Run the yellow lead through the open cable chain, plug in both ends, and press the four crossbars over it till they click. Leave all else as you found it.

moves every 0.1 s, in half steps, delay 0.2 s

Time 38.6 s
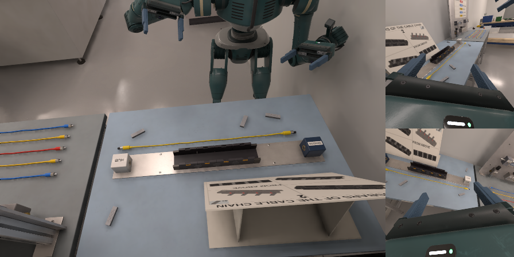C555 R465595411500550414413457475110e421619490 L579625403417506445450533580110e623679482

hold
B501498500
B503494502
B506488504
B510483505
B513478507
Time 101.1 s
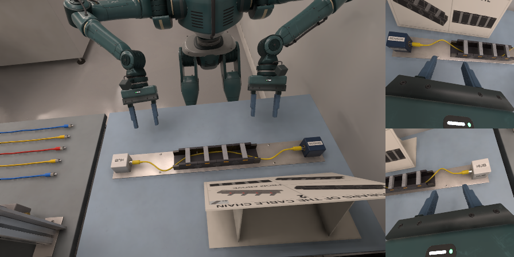C555 R445642352509573432401500488060e389584441 L545641357493574433401500511060e610576431

done
